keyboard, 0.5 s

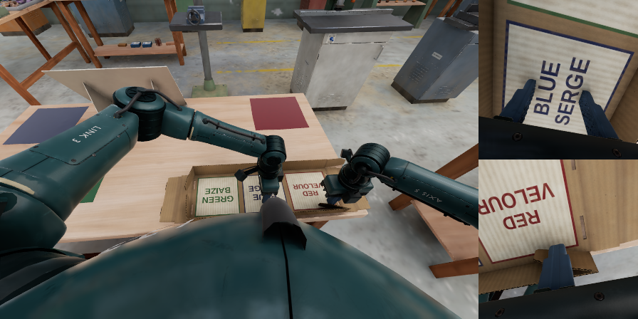R 290 526 249, 0 100 1, 100 0 6, 0. L 84 549 296, 0 100 0, -7 0 100, 60. Base. Head 10 52. Camera 564, 0 79 62, 100 0 0

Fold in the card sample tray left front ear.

R> d23 w23
